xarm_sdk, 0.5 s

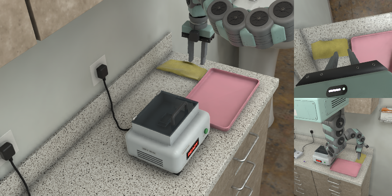R 520 -53 72, 3 3 -100, -100 -7 -4, 37. Base. Camera -100 1108 928, 48 -63 -62, -83 -54 -9
arm.set_servo_cartesian([520.0, -53.0, 71.9, -177.9, 1.8, -85.8])
arm.set_gripper_position(287)
base.move(0.0, 0.0, 0.0)

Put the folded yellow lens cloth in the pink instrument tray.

arm.set_servo_cartesian([513.1, -48.3, 72.3, -180.0, 0.0, -93.2])
arm.set_gripper_position(311)
